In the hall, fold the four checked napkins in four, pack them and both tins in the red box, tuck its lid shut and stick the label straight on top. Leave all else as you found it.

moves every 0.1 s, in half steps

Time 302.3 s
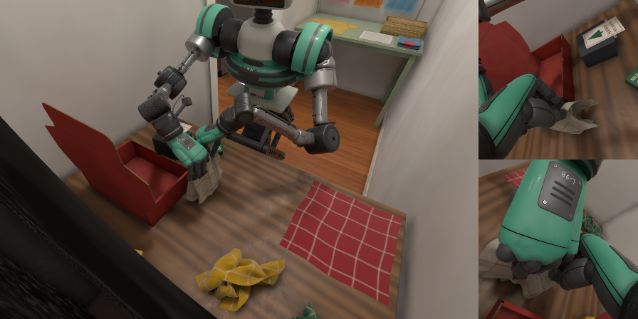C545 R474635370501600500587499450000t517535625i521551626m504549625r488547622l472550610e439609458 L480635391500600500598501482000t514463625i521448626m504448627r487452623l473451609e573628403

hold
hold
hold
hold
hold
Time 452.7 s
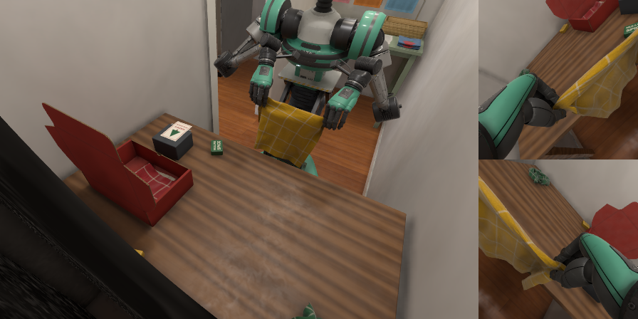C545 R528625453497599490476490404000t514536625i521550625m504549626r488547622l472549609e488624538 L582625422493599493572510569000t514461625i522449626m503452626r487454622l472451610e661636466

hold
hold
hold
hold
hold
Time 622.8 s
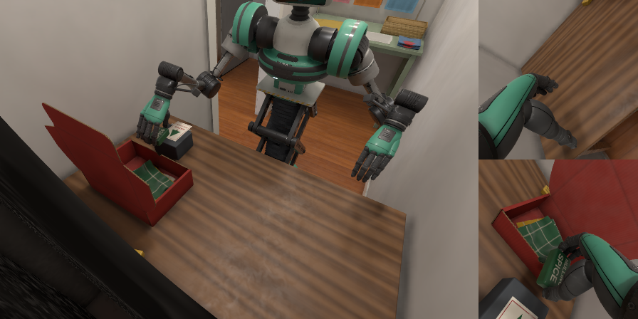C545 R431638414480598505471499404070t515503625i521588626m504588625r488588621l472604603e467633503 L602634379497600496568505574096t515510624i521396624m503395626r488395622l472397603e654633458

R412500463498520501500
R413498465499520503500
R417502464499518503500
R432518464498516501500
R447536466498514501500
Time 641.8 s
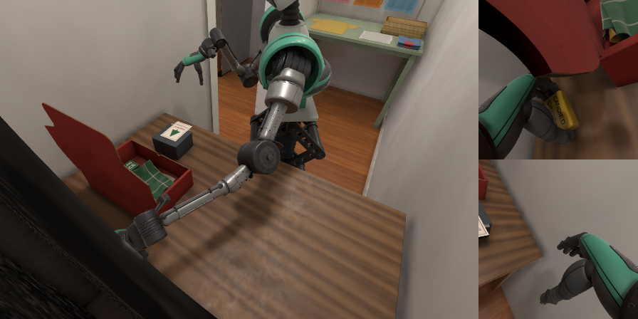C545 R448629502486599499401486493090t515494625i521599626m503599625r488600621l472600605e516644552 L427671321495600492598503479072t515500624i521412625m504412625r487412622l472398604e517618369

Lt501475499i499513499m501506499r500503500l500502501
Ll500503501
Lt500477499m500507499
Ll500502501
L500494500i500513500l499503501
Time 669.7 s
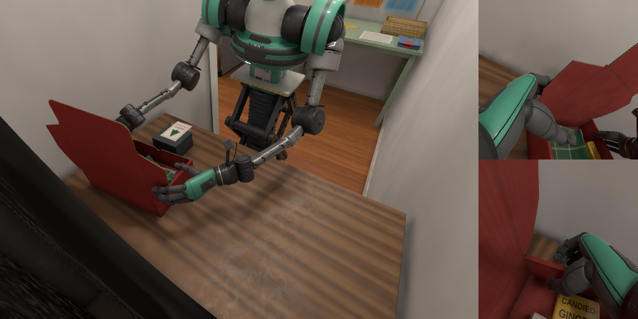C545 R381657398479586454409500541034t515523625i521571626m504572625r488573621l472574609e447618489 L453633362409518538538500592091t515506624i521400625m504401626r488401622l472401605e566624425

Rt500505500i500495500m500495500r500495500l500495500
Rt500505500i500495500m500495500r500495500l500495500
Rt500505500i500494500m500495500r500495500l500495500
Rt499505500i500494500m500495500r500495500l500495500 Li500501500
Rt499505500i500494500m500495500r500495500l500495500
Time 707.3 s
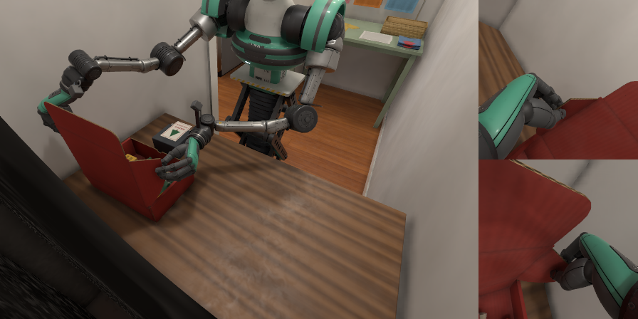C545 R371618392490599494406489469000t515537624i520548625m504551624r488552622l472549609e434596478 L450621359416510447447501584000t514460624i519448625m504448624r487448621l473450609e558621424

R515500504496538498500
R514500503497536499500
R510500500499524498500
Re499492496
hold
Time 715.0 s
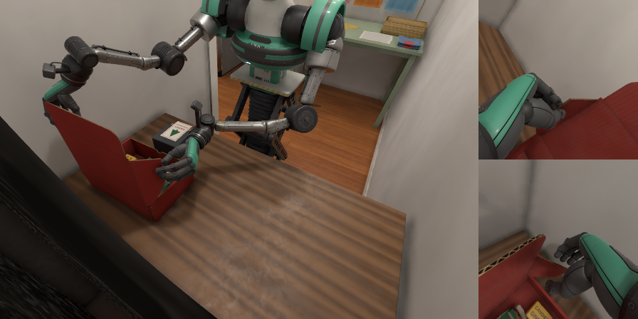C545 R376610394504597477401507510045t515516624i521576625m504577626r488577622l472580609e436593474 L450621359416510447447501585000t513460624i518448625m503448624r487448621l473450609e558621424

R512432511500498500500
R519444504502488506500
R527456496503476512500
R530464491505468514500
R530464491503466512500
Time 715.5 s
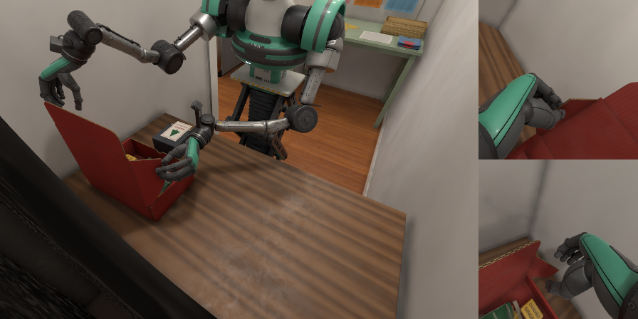C545 R382596394501598479400499495045t515516624i521576625m504577626r488577622l472580609e435592474 L450621359416510447447501585000t513460624i518448625m503448624r487448621l473450609e558621424

R532464493503466512500
R532464493503468515500
R530462491503468515500
R530462491502466513500
R530462494503466512500
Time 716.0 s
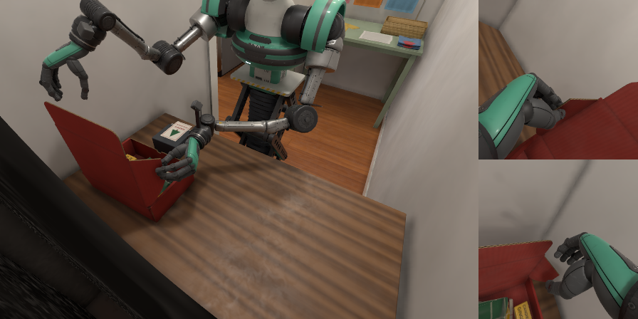C545 R390586393494598481407487465045t515516624i521576625m504577626r488577622l472580609e433594476 L450621359416510447447501585000t513460624i518448625m503448624r487448621l473450609e558621424

R530466491503468512500
R524474479500470514500
R517486469497470514500
R513492462496470512500e495496503
R513494462495470511500
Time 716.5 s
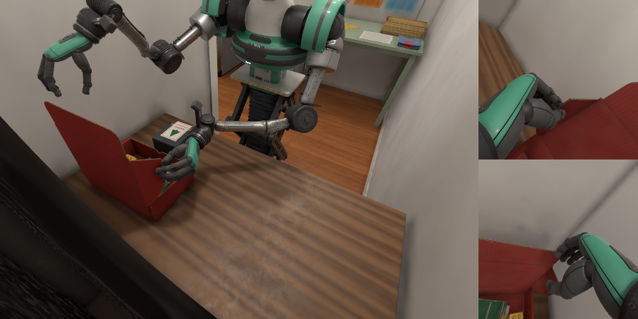C545 R396580387487597478423477440045t515516624i521576625m504577626r488577622l472580609e432593477 L450621359416510447447501585000t513460624i518448625m503448624r487448621l473450609e558621424

R513492462495472511500
R513494462496472512500
R513492462495470513500
R513494462495470513500
R513494462496472512500
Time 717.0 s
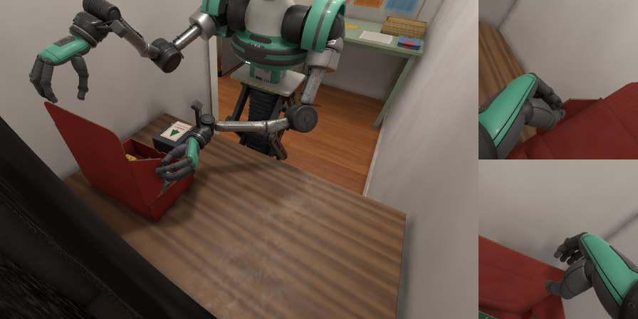C545 R399579376483594471445467424045t515516624i521576625m504577626r488577622l472580609e432592476 L450621359416510447447501585000t513460624i518448625m503448624r487448621l473450609e558621424

R512492465495474511500
R507494478497482507500
R502498492
hold
hold
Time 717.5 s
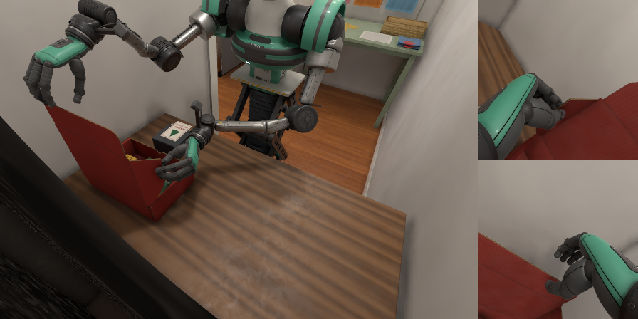C545 R401577371482593467457463418045t515516624i521576625m504577626r488577622l472580609e433590475 L450621359416510447447501585000t513460624i518448625m503448624r487448621l473450609e558621424

R501514497498500501500
R498528494
R495536493496500501500
R494532492
R494534492497500502500
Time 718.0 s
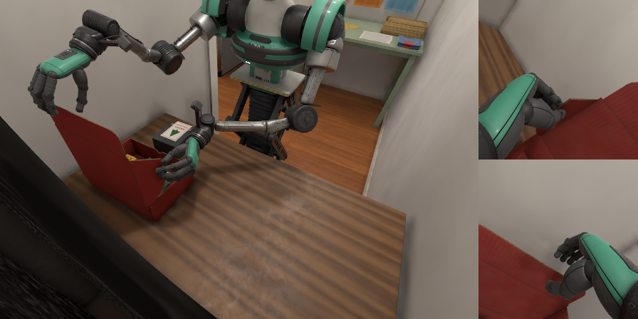C545 R400584370482592465457461419045t515516624i521576625m504577626r488577622l472580609e433594477 L450621359416510447447501585000t513460624i518448625m503448624r487448621l473450609e558621424

R497530492
R498520497
R499506498
hold
hold
Rt500504500i500497500m500496500r500497500l500496500
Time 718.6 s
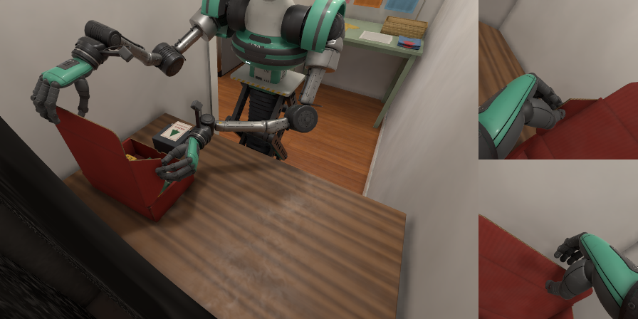C545 R399588369481591464458460419045t515516624i521576625m504577626r488577622l472580609e434596478 L450621359416510447447501585000t513460624i518448625m503448624r487448621l473450609e558621424

Rt500506500i500495500m500494500r500494500l500494500
Rt500506500m500494500l500494500
Rt500505500i500495500m500494500r500494500l500494500
Rt500504500i500495500m500494500r500494500l500494500
Rt500504500i500495500m500494500r500494500l500495500
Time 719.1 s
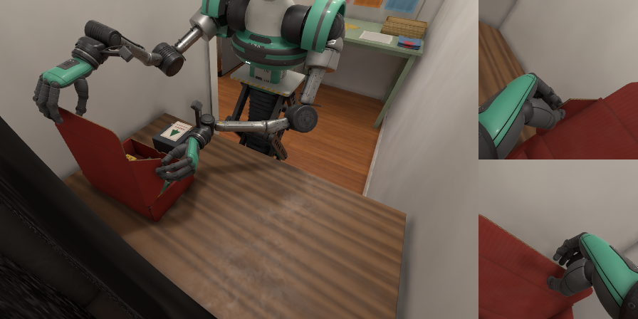C545 R399588369481591464458460419029t515524624i521569625m504567626r488569622l472570609e434596478 L450621359416510447447501585000t513460624i518448625m503448624r487448621l473450609e558621424

Rt500504500i500495500m500494500r500494500l500495500
Rt500505500i500495500m500494500r500494500l500495500
Rt500505500i500495500m500494500r500494500l500495500
Rt500505500i500495500m500494499r500494500l500495500
Rt500505500i500495500m500494499r500494500l500495500
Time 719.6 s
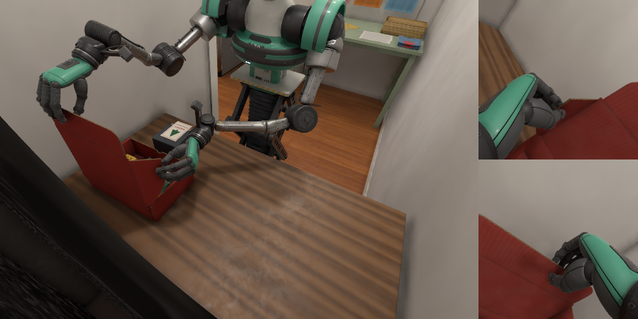C545 R399588369481592464458460419014t515530625i521561625m504558626r488559622l472562609e434596478 L450621359416510447447501585000t513460624i518448625m503448624r487448621l473450609e558621424

Rt499500500i500495500m500495500r500494500l500495500
Ri500495500m500495500r500494499l500495500
Ri500495500l500495500
Ri500494500r500498500l500496500
Rt501507499i500498499l500497500
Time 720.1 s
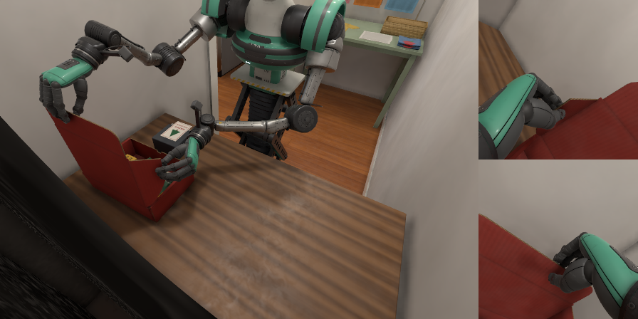C545 R399588369481591464458460419007t515530625i521553626m504551625r488551621l472554609e434596478 L450621359416510447447501585000t513460624i518448625m503448624r487448621l473450609e558621424

Rt502518495i499493497m500496498
Rt503530489i499488494m500493497r500496500l501497500
Rt504534484i499486493m500492496l501497499
Rr501495497l501496499
Ri498486493m501491495r501493497
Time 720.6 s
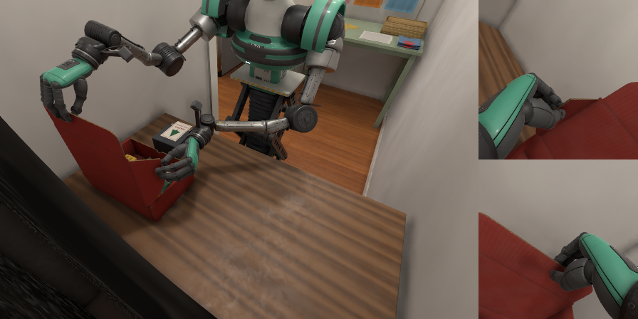C545 R399588369481592465458460418000t515536624i520549624m503549625r488550622l472554610e434596478 L450621359416510447447501585000t513460624i518448625m503448624r487448621l473450609e558621424

Rt504532485r501494497
Rl501496499
Ri496487494
hold
hold
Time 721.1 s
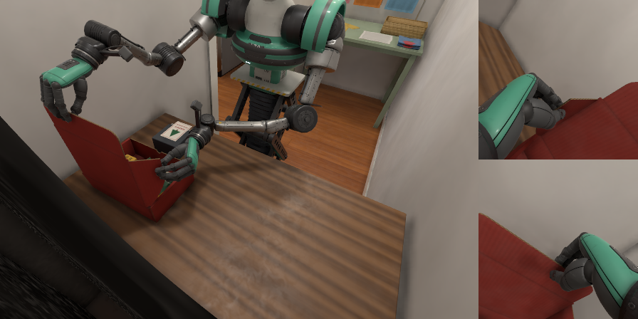C545 R399588369481592465458460418000t515536624i518549624m504549624r487549622l471553610e434596478 L450621359416510447447501585000t513460624i518448625m503448624r487448621l473450609e558621424

Ri501487493l502496499
R498500501496502501500
R503502508486502507500
R507504514476502511500
R509508520471502515500
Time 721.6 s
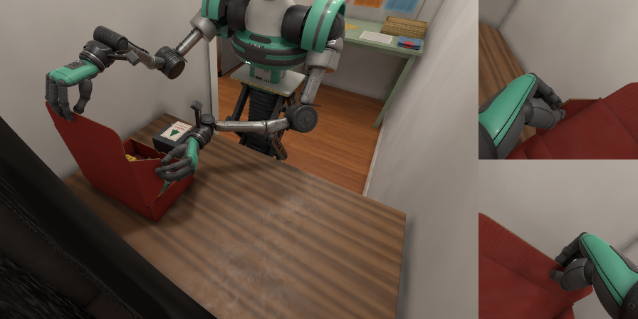C545 R400588371476586455461449423000t515536624i519549624m504549625r487550622l472554610e434601482 L450621359416510447447501585000t513460624i518448625m503448624r487448621l473450609e558621424

R509510520470502516500
R511512519471502515500l501495498
R510514518472502512500
R510516518472502512500
R510518518473502514500
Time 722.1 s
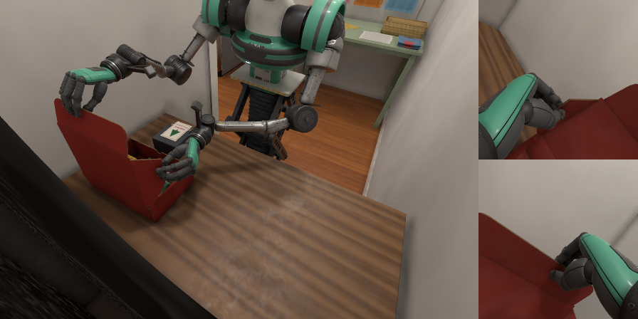C545 R403589376466568435469427439000t514536624i519549624m504549625r487550622l471554610e438614494 L450621359416510447447501585000t513460624i518448625m503447624r487447622l473450609e558621424

R510522518476502511500 Lt500472486m501508495
R510524518478502510500
R509526516480502509500
R507528514480502506500
R506530513482502505500
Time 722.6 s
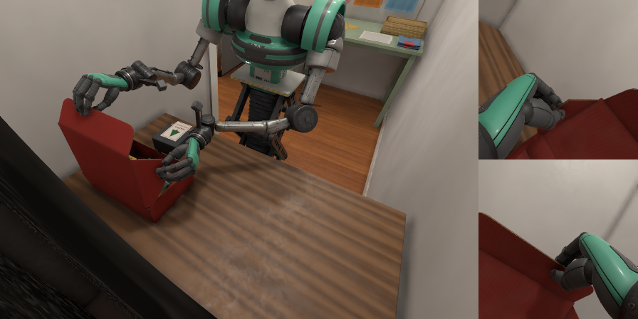C545 R405592380460551424477414454000t515537624i519550624m504549625r487550622l471553610e446623502 L450621359416510447447501585000t513460624i518448625m503447624r486447622l473450609e558621424

R505532511485502506500
R502526506491502504500
Rt504530486i501485493m501490495r501494497
R498514497
hold
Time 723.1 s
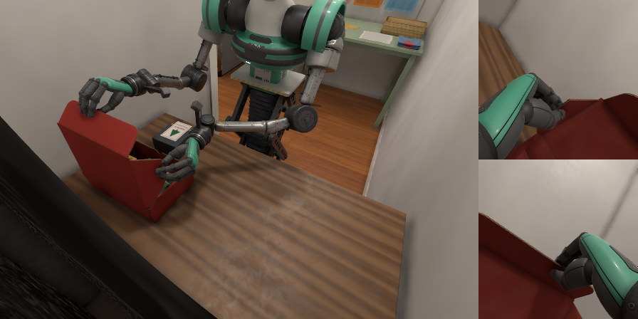C545 R406594381458545421480411460000t514537624i518549624m504549625r487549622l471551609e453627504 L450621359416510447447501585000t513460624i518448625m503447624r487447622l473450609e558621424

hold
hold
R501518504493500500500
R503526512486500505500
R505532514485500506500
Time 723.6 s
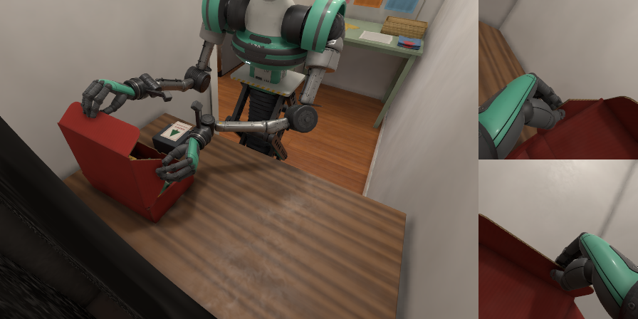C545 R407596383457538418484408466000t514537624i518549624m504549625r487549622l472550609e456628505 L450621359416510447447501584000t512460624i518448625m503447624r486447622l473450609e558621424

R504534509485500506500t503530486l500498500
R501536504485502506500
R499538503485502506500
R499538503485500506500
R498536501486500505500i502485493l502499500
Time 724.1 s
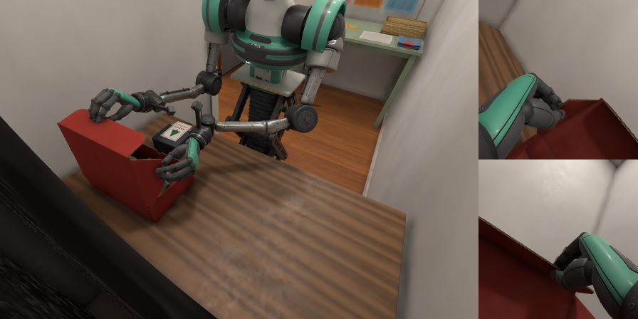C545 R408601384455522414491402480000t514537624i518549624m504549625r487549621l471549609e469631503 L450621359416510447447501585000t512460624i518448625m503447624r486447622l473450609e558621424

R497536499489500502500
R498534497492500503500
R497534495494500502500i501487494r501496498
R495534493494500502500e503498491
R494534492496500501500e497498492
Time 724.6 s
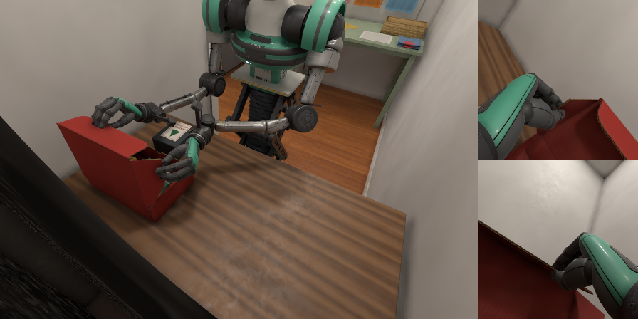C545 R407606384454511412496401489000t514536624i517549624m504550625r487548621l473548609e473631500 L450621359416510447447501585000t512460624i518448625m503447624r487447622l473450609e558621424

R494534492497500499500i502485492e494498492
R494528492499500498500e497498495
R495524493
R497522495505500494500t502531485i499488494m501488493r501496498
R497520495
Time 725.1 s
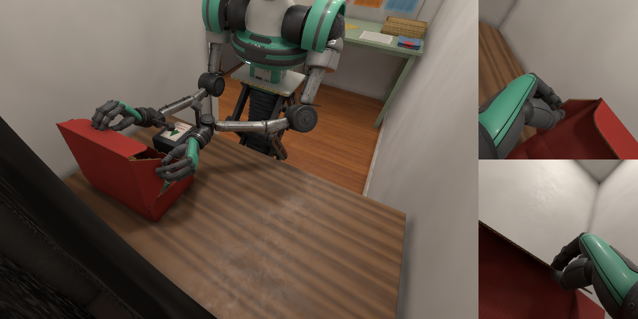C545 R407607384453507412498400493000t515537624i520550624m507552625r487549621l473548609e473631498 L450621359416510447447501585000t512460624i518448625m503448624r487447622l473450609e557621424

hold
hold
R498512497510500493500 Lt501472486m501507496
R499502498513500491500t501530486i500486494m497485492r501496498
R501496502513498491500
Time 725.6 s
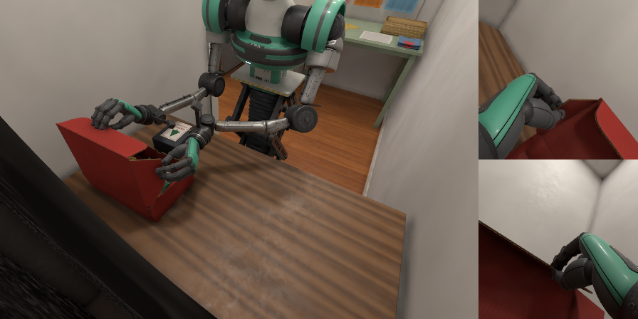C545 R407606384453512412495401489000t515537624i524549624m506551625r487549621l473548609e473631499 L450621359416510447447501584000t513460624i518448625m503447624r487447622l473450609e558621424

R501492502513498491500t502530486i499488495
R500488500516500491500i495493497m500488494r501497499
R499484498519500489500
R498480497519500489500i496490495m500488493
R498478497519500489500i497488494m498486492
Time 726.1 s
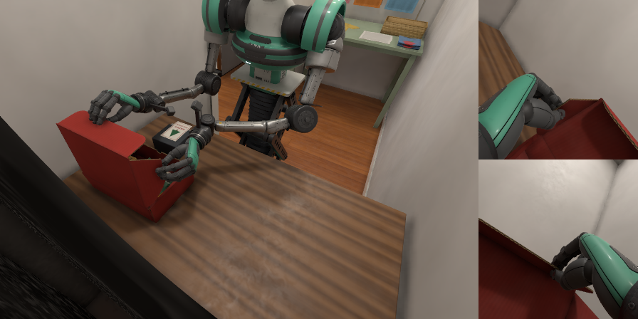C545 R407601384455527415488404476000t514537624i521550625m505550625r488549622l473548609e468632503 L450621359416510447447501585000t513460624i518448625m503447624r487447622l473450609e558621424

R497476495519500489500t503529486i498487493m499487492r501496498
R494474492519500489500i499486493m501488493
R493474490519500489500
R493474490519502489500i498488494m502490494l500499499
Ri496492496
